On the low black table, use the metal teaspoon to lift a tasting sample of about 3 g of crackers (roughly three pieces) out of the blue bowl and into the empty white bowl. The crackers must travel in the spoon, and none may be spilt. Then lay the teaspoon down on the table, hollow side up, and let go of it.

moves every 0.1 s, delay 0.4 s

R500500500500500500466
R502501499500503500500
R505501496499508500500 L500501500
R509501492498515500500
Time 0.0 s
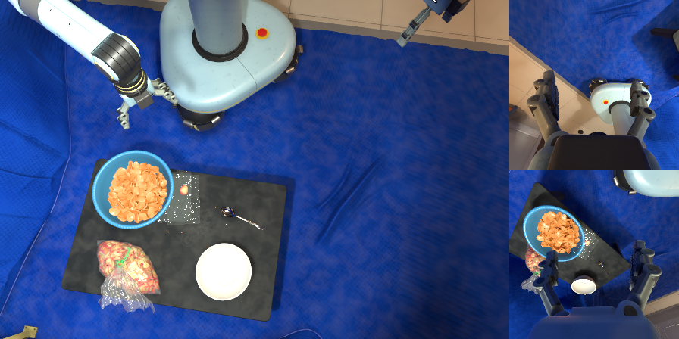C572 R439712358501600500581500559104e378647409 L598687396500600500419500441104e554656457

R514502488498521500500
R517502485498525500500
R518502485498527500500
R518502485498527500500
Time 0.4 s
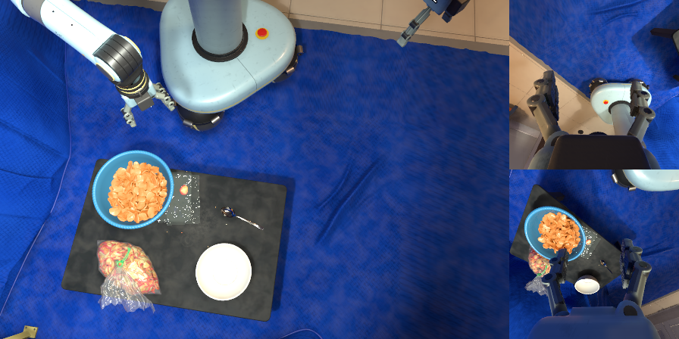C572 R440712357500600499585500552073e379648409 L598687396500600500419500441104e554656457

R518502485498527499500
R518502484498527499500
R518502484498527499500
R519502484498527499500
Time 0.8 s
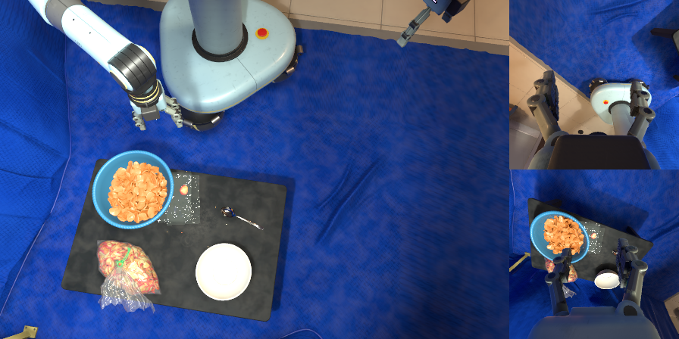C572 R447712351500600497598501518070e389655409 L598687396500600500419500441104e554656457

R519502485498526498500
R519502485499526498500
R519502484499527498500
R519502483499527498500
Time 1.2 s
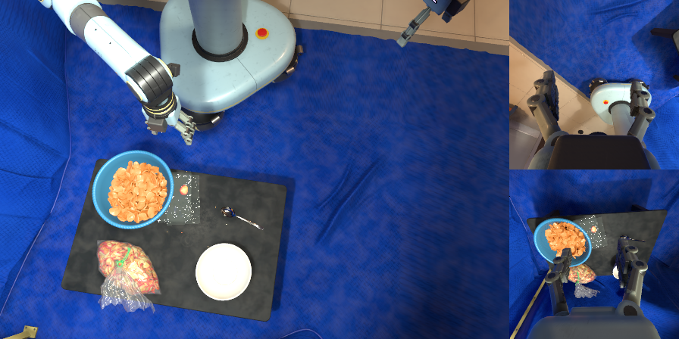C572 R455713344499600495597500478070e401660407 L598687396500600500419500441104e554656457

R519502483499527498500
R520501483500527498500
R520501483500527498500
R521502483500526498500
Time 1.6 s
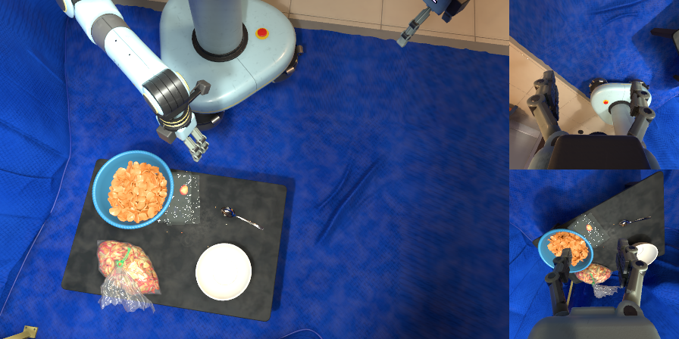C572 R463714337499600494581497442070e412663403 L598687396500600500419500441104e554656457

R521502483500526498500
R521502483500527498500
R521502482500527498500
R521502482501527498500
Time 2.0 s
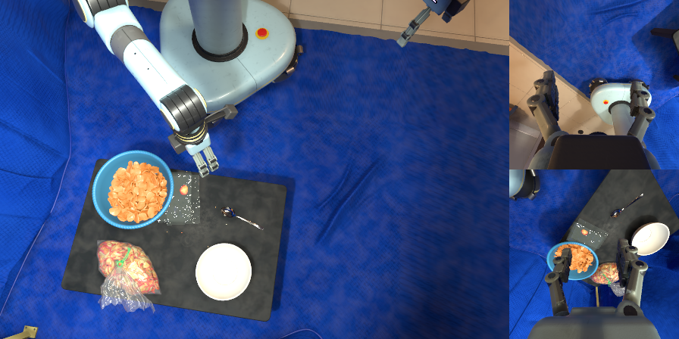C572 R471715329500600495552496415070e423663397 L598687396500600500419500441104e554656457

R522502481501527499500
R522502481501527499500
R523502481501527499500
R524502481501527499500
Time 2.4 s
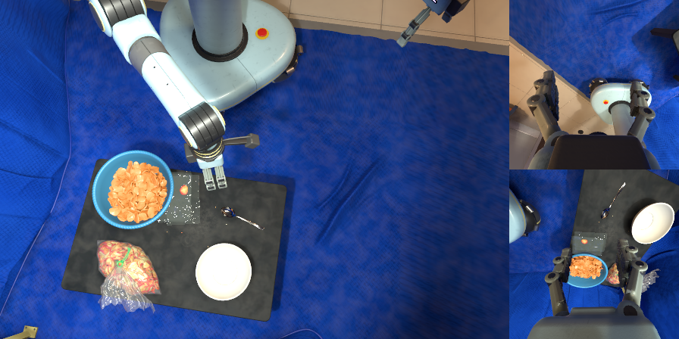C572 R480716322500600496515496401070e434662391 L598687396500600500419500441104e554656457

R524501480500526499500
R523501480500525499500
R522502481500524500500
R517502485500519500500
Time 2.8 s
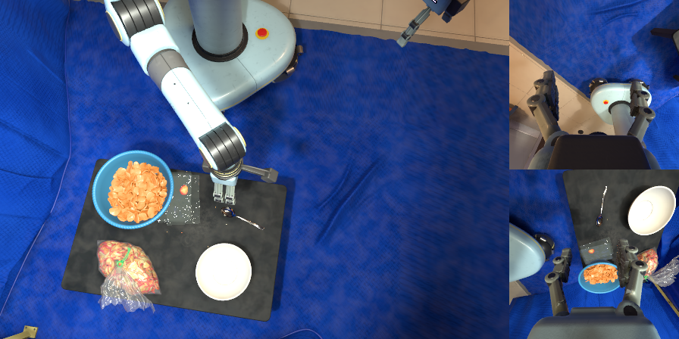C572 R490717314500600499474499403070e445657382 L598687396500600500419500441104e554656457

R512500490500512500500
R506500495500507500500
hold
hold
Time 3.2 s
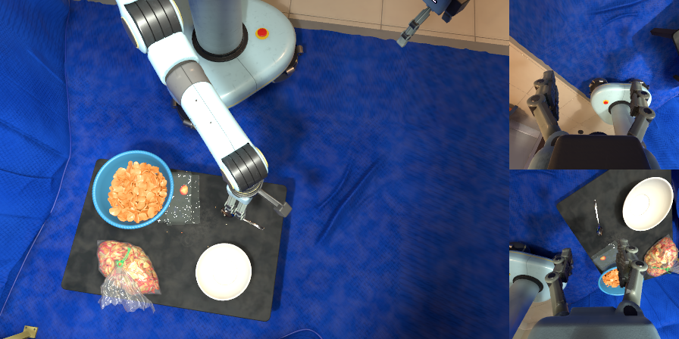C572 R499718305500600500442500419070e456648372 L598687396500600500419500441104e553656457

hold
R500502500 L500502501
R500508500e500508500 L500507501e500507500
R500514501e499517501 L500514501e500514500
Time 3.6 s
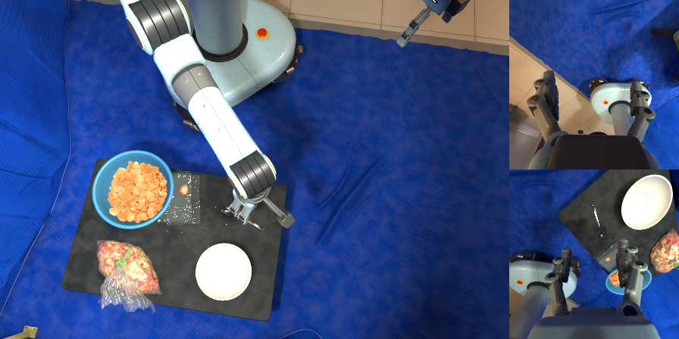C572 R501718303500600501435500424070e460644368 L598687396500600500419500441104e554656457

R499521501e499524501 L500520500e500521499
R500524500e500525500 L500524500e500523499
R500528500e500525499 L499529500e499525500
R500526500500500500500e500525500 L499528501501500501500e500524500
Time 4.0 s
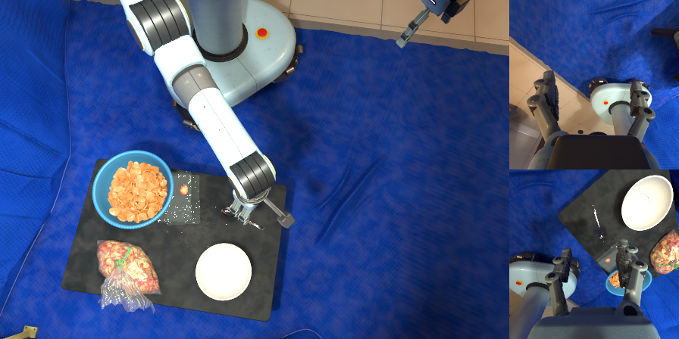C572 R501720303500600500435500424070e460645368 L598689396500600500419500441104e554657457

R500522501e499526500 L499527502e500524500
R500521501e499526501 L499528502501500501500e500524501
R499521501e499526501 L498529503501500501500e499524501
R499521500e499525500 L498530503502500501500e499524501
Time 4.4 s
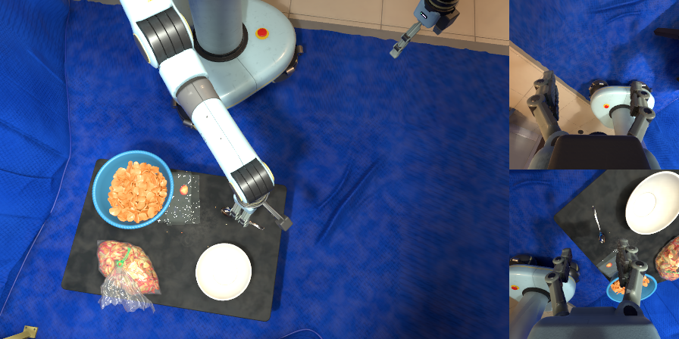C572 R501731304500600501435500424070e459655369 L598700396500600500419500441104e553666458

R500520500e499525500 L498530504502500501500e499524500
R500521500e500525500 L497531504502500502500e499524501
R500520500e500525500 L497530504502500502500e500524501
R500520500e500525500 L497530504502500502500e499524501
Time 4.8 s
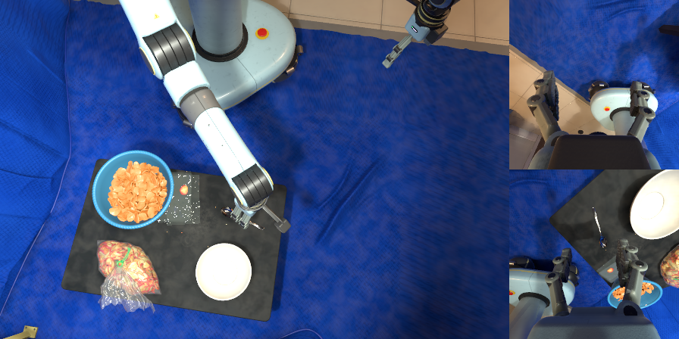C572 R501740304500600501435500424070e459666369 L597712397498600502419500441104e553676458

R500520500e500525500 L497530504502500501500e499524501
R500520500e499525500 L497530504502500501500e499524501
R500519500e499525500 L497531505502500502500e499524501
R500519500e500525500 L497531505503500502500e500524501
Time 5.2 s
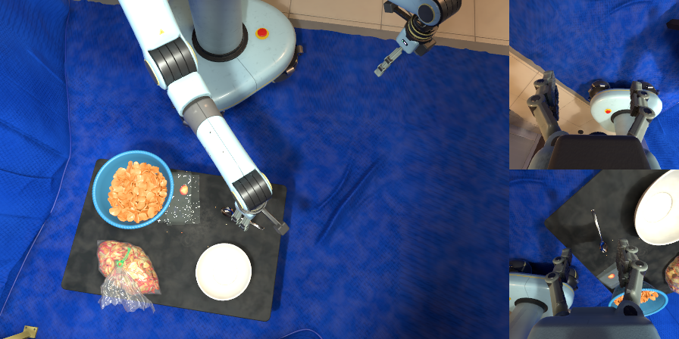C572 R501748304500600501435500424070e459677369 L596725399495600505419499441104e553686458

R501520500e500525500 L496532505503500502500e499524501
R501517499e500526500 L496529505502500502500e499524501
R501512499e499526500 L497522504e500524501
Re499516500 L499512502501500500500e500515500
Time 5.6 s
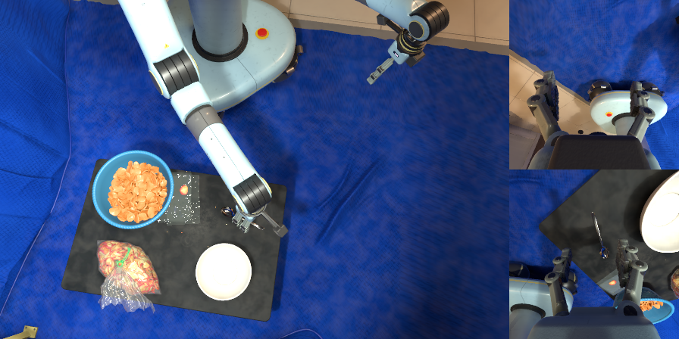C572 R501757304500600501435500424070e458688369 L595738401493599509419500441104e553697459

R501501499
L500500500500500500500
R500502501500500500500
hold
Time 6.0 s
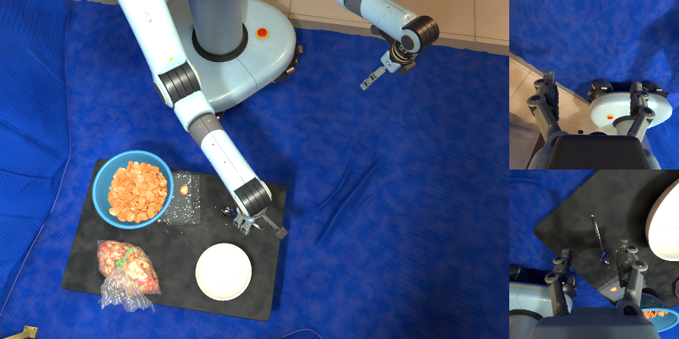C572 R501763303500600500435500424070e458698369 L593749402491599511419499441104e552707459

hold
R500508499500500500466
R500516498
R501527497
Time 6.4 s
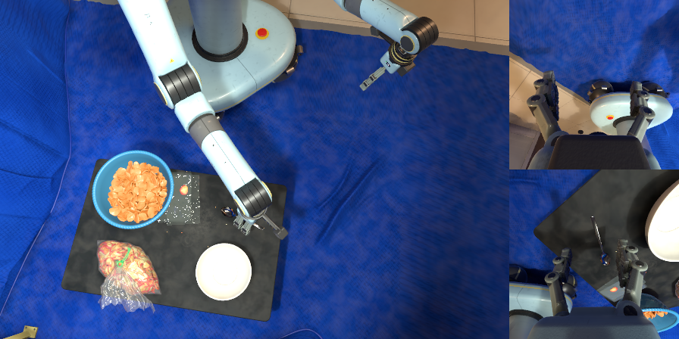C572 R502762303500600500435500424070e458700369 L593749402491599512419500441104e552708459

R502533497499500500500
R501531498
R500523499
R500517500
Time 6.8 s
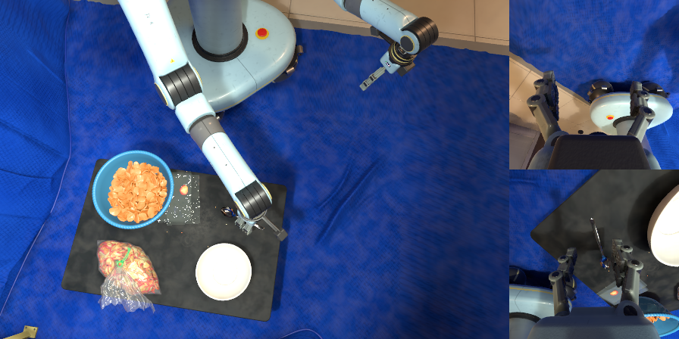C572 R502767302500600500435500424050e458699368 L593749402491599512419500441104e552708459

R500513500
R500511500
R500508500
R500506500
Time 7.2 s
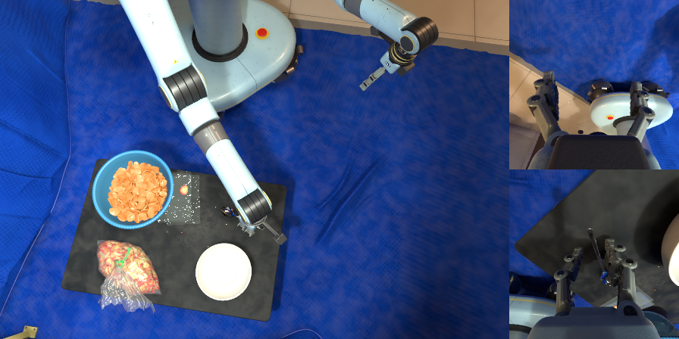C572 R502778302500600500435500424036e461696365 L593749402491599512419500441104e552708459

R500504500
R500505500
hold
hold
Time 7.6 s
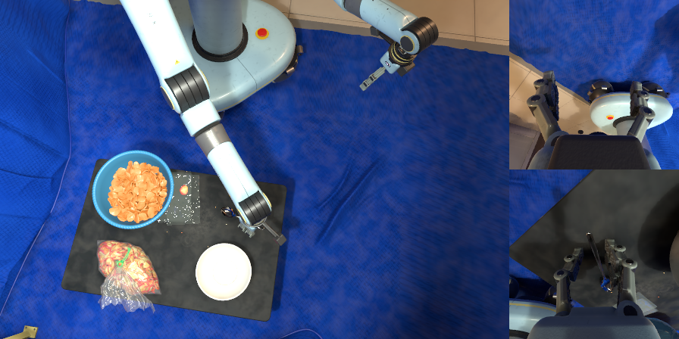C572 R502782301500600500435500424036e463695364 L593749402491599512419500441104e552708459

R500503501
R500502501500501500490
R500501500500501500490
R500501500500500500490
R499502501500500500472
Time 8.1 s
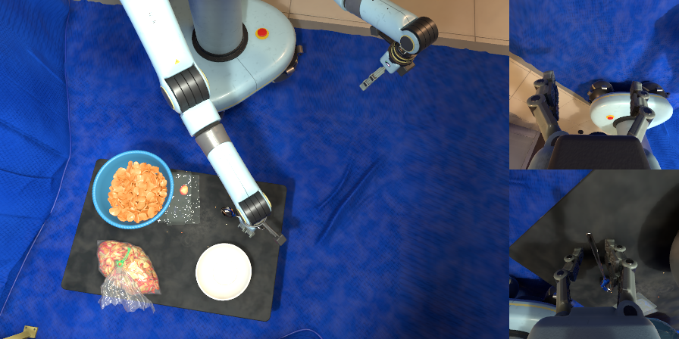C572 R502782301500600500435500424036e463694363 L593749402491599512419500441104e552708459

hold
hold
R500501500
hold
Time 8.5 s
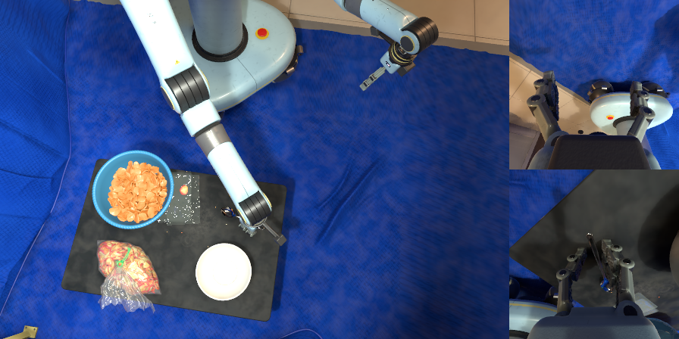C572 R503782301500600500435500424024e463695364 L593749402491599512419500441104e552708459

hold
hold
R500497500
R500493500
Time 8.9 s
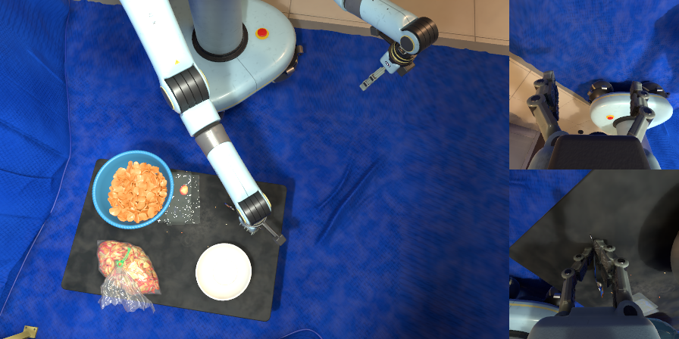C572 R502782301500600500434500425002e463695364 L593749402491599512419500441104e552708459

R500486500
R500480500
R500476500
R500476500
R500485501
R500495501
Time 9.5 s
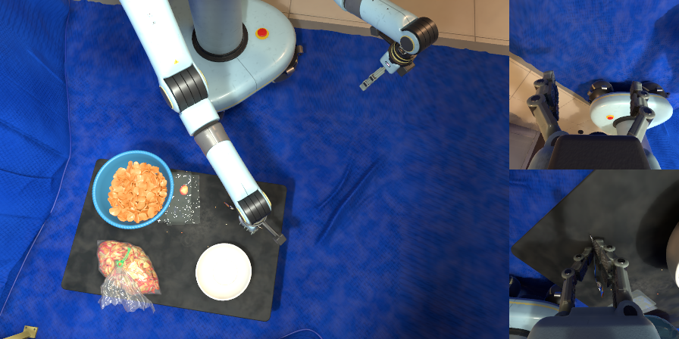C572 R502779301500600500434500425002e462696365 L593749402491599512419500441104e552708459

hold
hold
R494494500499496503500
R487487501497491505500
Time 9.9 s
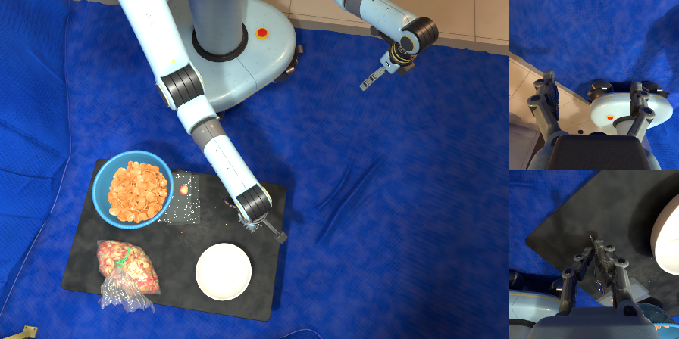C572 R502770302500600499434500425002e459698367 L593749402491599512419500441104e552708459

R477484503495485509500
R469485504495480513500
R466486504496477516500
R466487504497476516500
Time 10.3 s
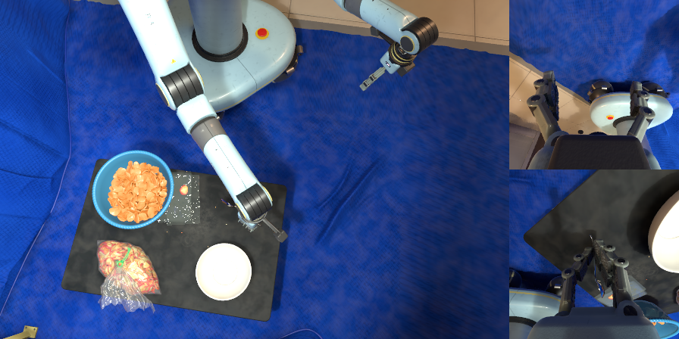C572 R501768302498600499437497422002e459698368 L593749402491599512419500441104e552708459

R467489504497476516500
R467490504498477517500
R469491504500477518500
R470491504501477518500
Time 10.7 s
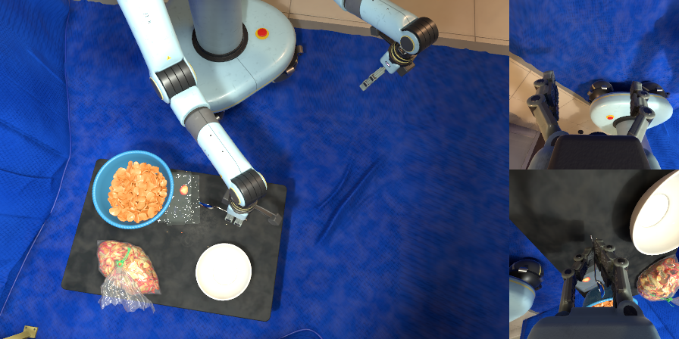C572 R488761303482598489464483408002e454703374 L593749402491599512419500441104e552708459

R470491504501477517500
R470492504502477517500
R471492503503477518500
R473493503504478518500
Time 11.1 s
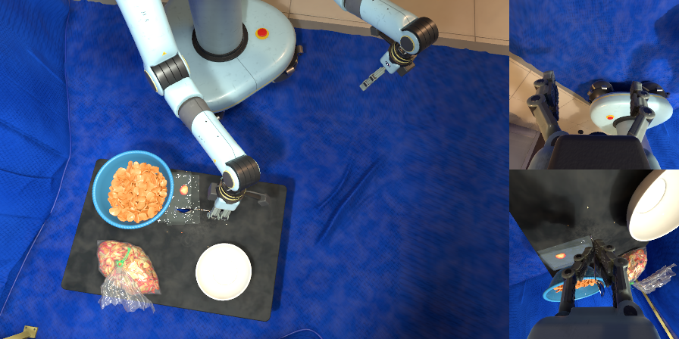C572 R475757305465591478502477403002e449707381 L593749402491599512419500441104e552708459

R473493503504478518500
R473493503505479518500
R474493503505479518500
R475493503505479518500
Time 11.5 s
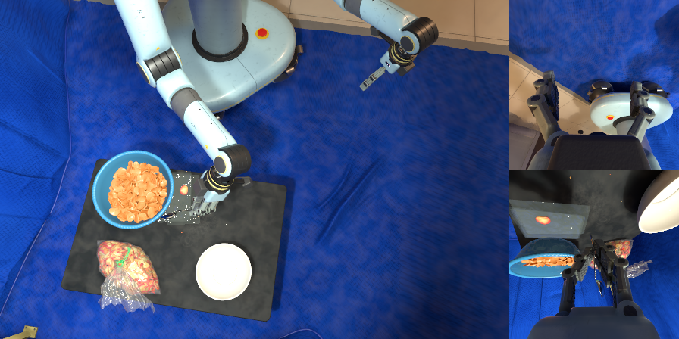C572 R463753306453582467539486409002e443710389 L593749402491599512419500441104e552708459

R475494503506479518500
R475494503507480518500
R475494503507480518500
R476495503507480518500
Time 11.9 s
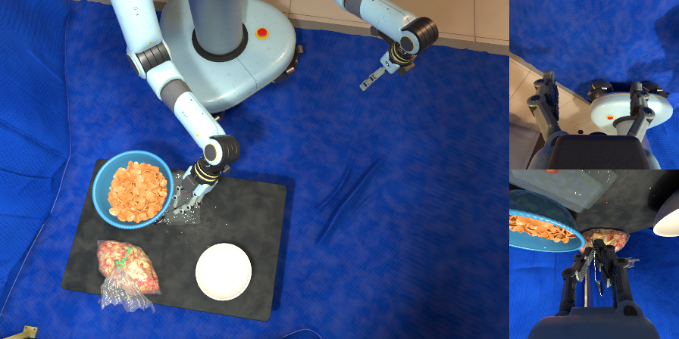C572 R451750308446572456567506426002e436711395 L593749402491599512419500441104e552708459

R476495503507480519500
R477496503507480519500
R477495503508480518500
R477496503508481518500
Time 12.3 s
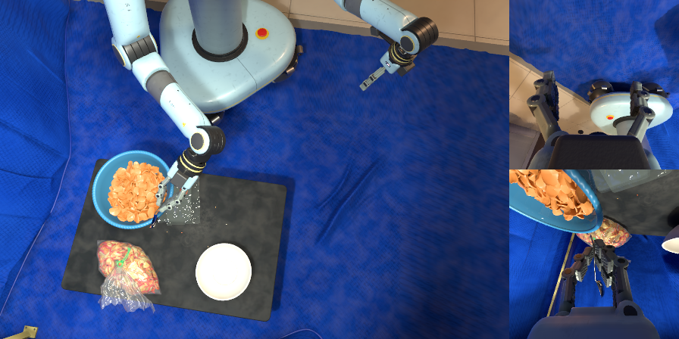C572 R441747309443562446581532451002e426711402 L593749402491599512419500441104e552708459

R477496503508481519500
R477496503508481519500
R477496503508481519500
R478497502507481519500
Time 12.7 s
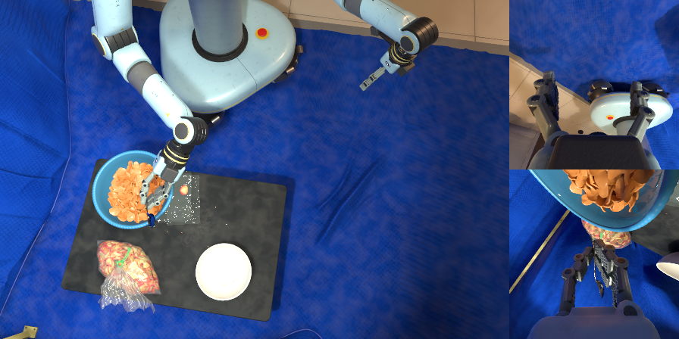C572 R431745310445554436579558481002e414709408 L593749402491599512419500441104e552708459

R478498502507481519500
R478497503508481519500
R478497503508481518500
R478499503508482518500
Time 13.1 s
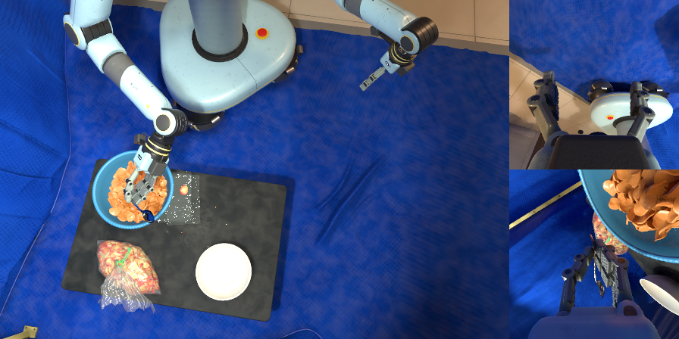C572 R421743311451547427561578509002e399703411 L593749402491599512419500441104e552708459

R479499503508481519500
R479499503508481519500
R478500503507481519500
R478502503507481519500
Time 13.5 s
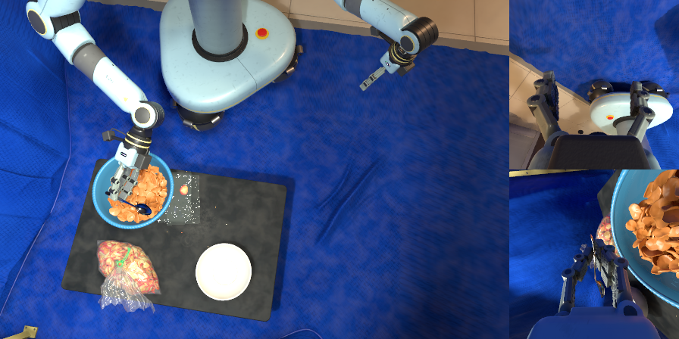C572 R412742313460544419532589533002e383692411 L593749402491599512419500441104e552708459

R478503503507481519500
R479503503507481518500
R480506503506481517500
R482509503505483515500
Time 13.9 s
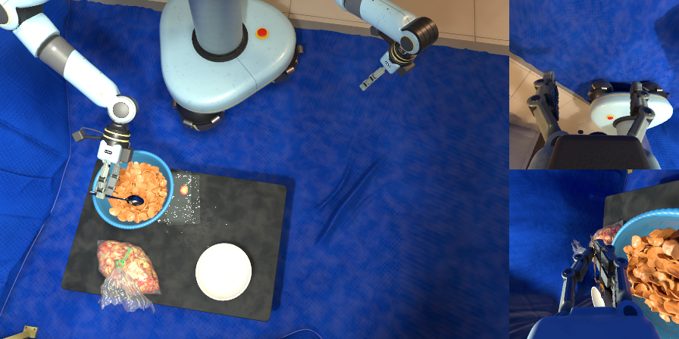C572 R403742314472544414495588547002e369676406 L593749402491599512419500441104e552708459

R487511502504488511500
R493511501503493507500
R497508501
hold
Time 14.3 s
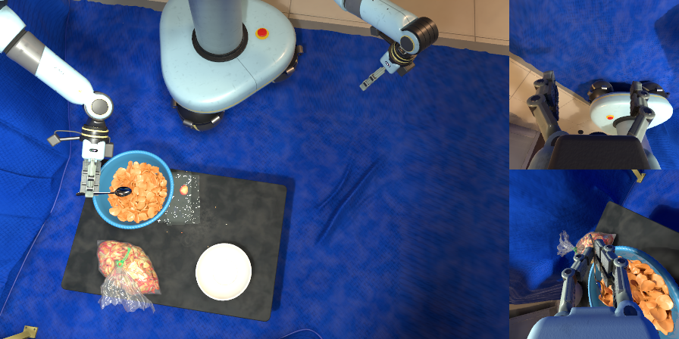C572 R394744316485546413460578548002e361660398 L593749402491599512419500441104e552708459

hold
hold
R503506500
R507511500
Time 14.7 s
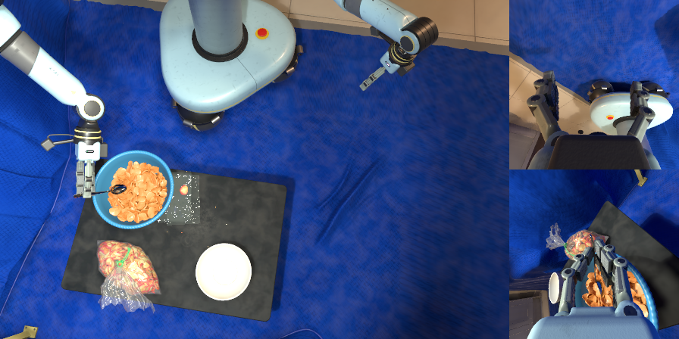C572 R392748316489548413449572546002e360658397 L593749402491599512419500441104e552708459

R509513500
R509512499
R508511499
R508510499
R508510499
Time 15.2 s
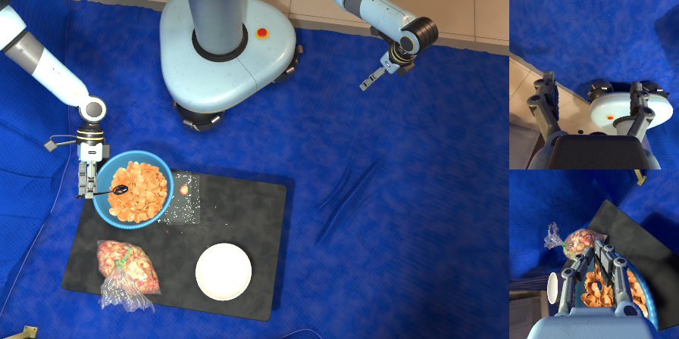C572 R393750316489548413449572547002e361663401 L593749402491599512419500441104e552708459

R509510499500500499500
R508510499500501498500
R508510500500502497500
R508509500500502496500
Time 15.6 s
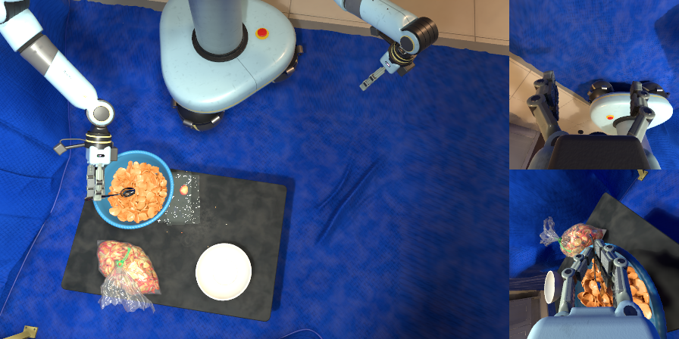C572 R396755315489548413449572546002e365671406 L593749402491599512419500441104e552708459

R507508500500502496500
R507507499500502496500
R507507499500503497500
R506506499500503496500
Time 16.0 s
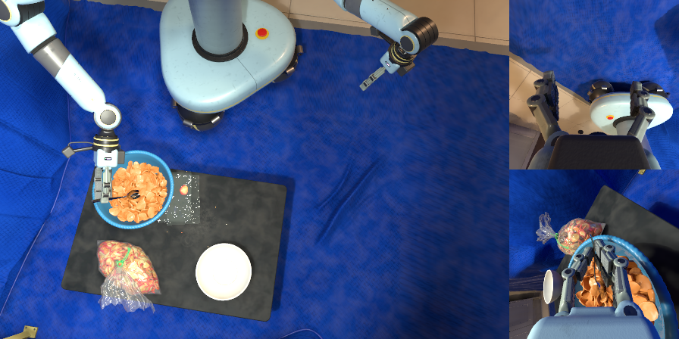C572 R400759315489548413451574547002e370678410 L593749402491599512419500441104e552708459

R506506499500503496500
R506506500500503495500
R506506500499504494500
R505505500499505493500
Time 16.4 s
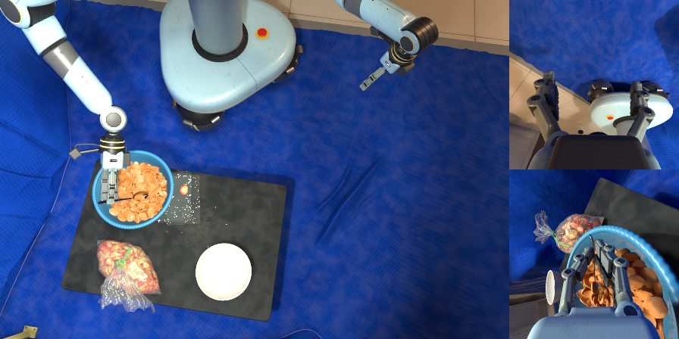C572 R403762314488548413457576548002e373682411 L593749402491599512419500441104e552708459

R504504500500505493500
R504504501500506492500
R503503502499506491500
R502503502499506491500
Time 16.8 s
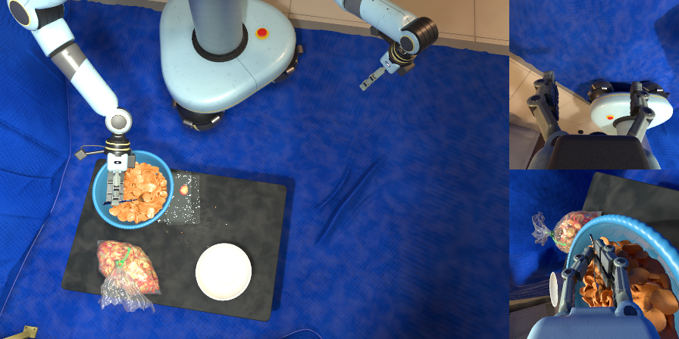C572 R405764314488549414465579550002e376686413 L593749402491599512419500441104e552708459

R501502502499506491500
R501501503500507490500
R501500504500506490500
R500499504499506491500
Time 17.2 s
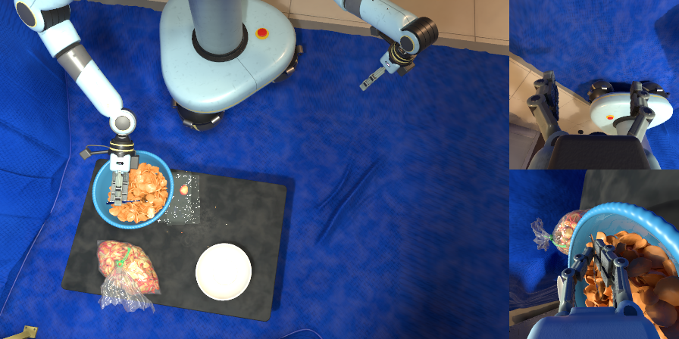C572 R407766314486550414479583552002e379688413 L593749402491599512419500441104e552708459

R500498504499506492500
R500496504499505492500
R499496504498505492500
R498495503497505492500
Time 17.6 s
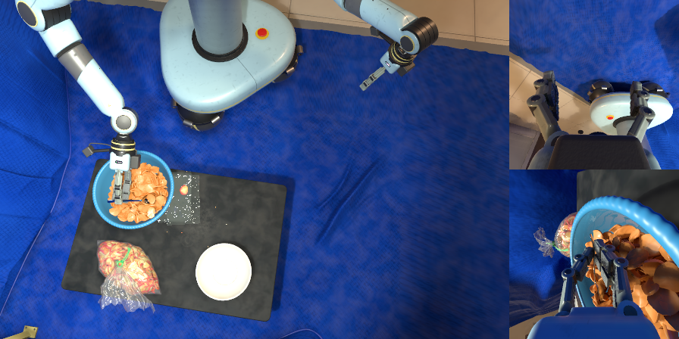C572 R407766316485551415496585552002e379688414 L593749402491599512419500441104e552708459

R498494503495505493500
R498493502494504494500
R498492501494503495500
R498490500493502496500
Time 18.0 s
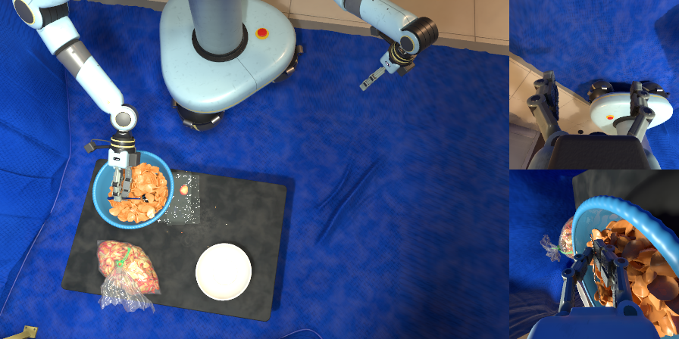C572 R407765317485551415510586550002e377686415 L593749402491599512419500441104e552708459

R497488500491502498500
R495488500488501498500
R494487500486501499500
R494486500484501499500
